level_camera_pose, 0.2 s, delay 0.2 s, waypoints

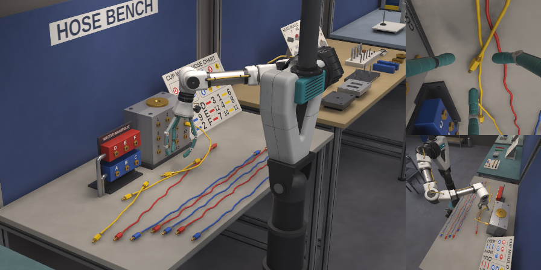R -101 1074 2276, -19 97 -18, 30 -12 -95, 60, tips 0 -36 199, 32 19 199, -32 18 199. Base. Camera 1159, 0 40 92, 100 0 0
R475768819481597482530488405060t500500500i500500500m500500500 B500500500

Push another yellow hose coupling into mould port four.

R472773814482596478542488410062m499500500 B500501500
